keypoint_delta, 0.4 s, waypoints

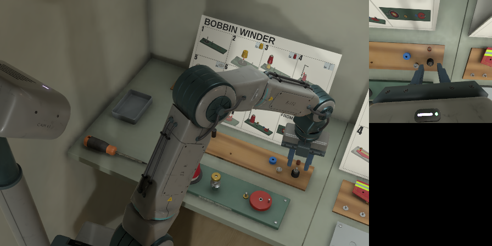R 316 987 810, 0 100 0, 94 0 -33, 34. Base. Camera 1046, 1 72 70, 100 -1 0

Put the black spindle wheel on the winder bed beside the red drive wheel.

R500533501500499501500499501 B500500500
